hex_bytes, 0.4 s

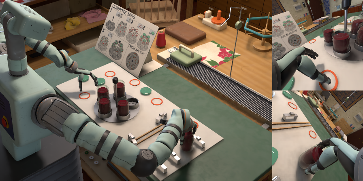R 202 1120 1170, -1 100 0, 58 0 81, 74, tips 13 -4 105, 18 82 105, 3 83 105. L -256 1140 1567, 20 91 -37, -87 0 -49, 74, tips 13 4 105, 18 -83 106, 3 -83 105. Base. Camera 1195, -1 60 80, 100 1 0

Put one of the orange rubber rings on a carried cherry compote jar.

8058048388008008002918018408008017B28017FF7B6801800800800800800800146800800800800800800800800800800800800
